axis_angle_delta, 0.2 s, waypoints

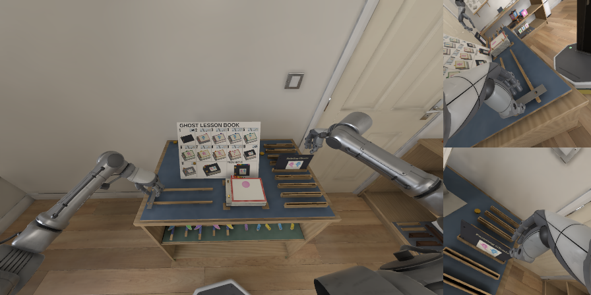R 576 -556 976, 0 0 -100, 98 -18 0, 18, tips 16 34 134, 25 68 135, 6 68 135, -12 69 131. L 574 223 838, 0 0 -100, 19 98 0, 29, tips 15 -28 134, 26 -73 135, 7 -73 135, -11 -43 71. Base. Head -12 41. Camera 137 -18 1464, 73 -15 -66, -20 -98 0

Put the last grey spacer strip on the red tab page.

right position: 0.0 0.0 0.0; thumb: 0.0 -0.1 0.0; index: 0.0 0.0 0.0; middle: 0.0 0.0 0.0
left position: 0.0 0.0 -1.0; rotation: 0.19 -0.30 -0.94 0.3; gripper: 2.9; thumb: 0.0 0.0 0.0; middle: 0.0 0.0 0.0; ring: 0.0 0.0 -0.1
base: 0.0 0.0 0.0
